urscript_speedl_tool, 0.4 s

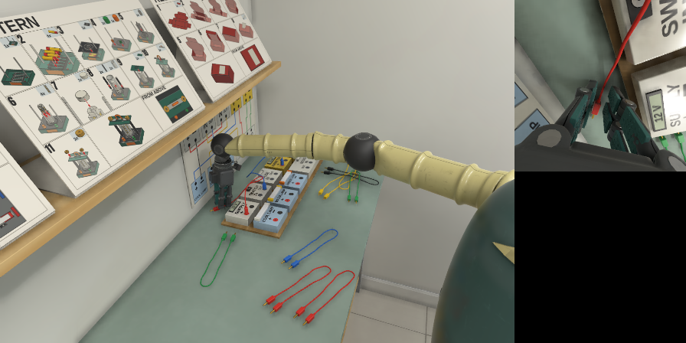R -178 797 1149, -10 99 -6, 48 0 -88, 22. Base. Camera 1647, -3 51 86, 100 6 0

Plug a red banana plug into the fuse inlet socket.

speedl(in_tool([0.000, 0.000, 0.023, 0.00, 0.00, 0.00]), a=5)
rq_move(206)
set_base([0.000, 0.000, 0.000])
